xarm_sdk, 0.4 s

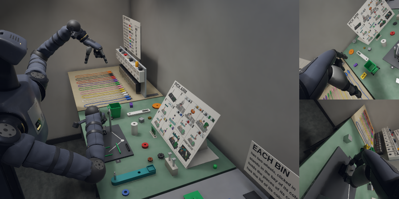R 367 213 34, 35 9 -93, -22 97 1, 12, tips 15 29 124, 15 67 125, 6 45 63, -10 43 56, -22 41 51. L 360 438 362, 0 0 -100, -100 10 0, 72, tips 15 12 123, 15 -105 124, 6 -43 75, -10 -40 66, -21 -39 60. Base. Camera 426 -872 788, 17 87 -47, 98 -18 1
right.set_servo_cartesian([367.3, 213.0, 34.2, 179.1, 21.1, -167.4])
right.set_gripper_position(104)
right.move_thumb(14.7, 29.1, 124.0)
right.move_index(15.0, 66.5, 125.0)
right.move_middle(6.3, 45.3, 62.7)
right.move_ring(-10.1, 43.2, 55.9)
right.move_little(-21.7, 41.4, 51.4)
left.set_servo_cartesian([360.5, 437.8, 362.4, 180.0, 0.1, -95.7])
left.set_gripper_position(634)
left.move_thumb(15.1, 12.3, 123.0)
left.move_index(14.9, -105.3, 123.7)
left.move_middle(6.3, -43.3, 74.6)
left.move_ring(-9.9, -40.4, 66.2)
left.move_little(-21.2, -39.2, 59.7)
base.move(0.0, 0.0, 0.0)

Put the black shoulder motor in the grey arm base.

right.set_gripper_position(184)
right.move_thumb(14.6, 21.9, 124.2)
right.move_index(14.8, 73.3, 125.1)
right.move_middle(6.3, 44.9, 65.2)
right.move_ring(-10.2, 42.4, 57.3)
right.move_little(-21.5, 40.9, 52.4)
left.set_servo_cartesian([360.5, 437.6, 362.4, 180.0, 0.1, -95.7])
left.set_gripper_position(637)
left.move_thumb(15.0, 12.0, 123.1)
left.move_index(14.8, -105.6, 124.2)
left.move_middle(6.3, -43.3, 74.5)
left.move_ring(-9.8, -40.4, 66.5)
left.move_little(-21.6, -39.1, 59.9)
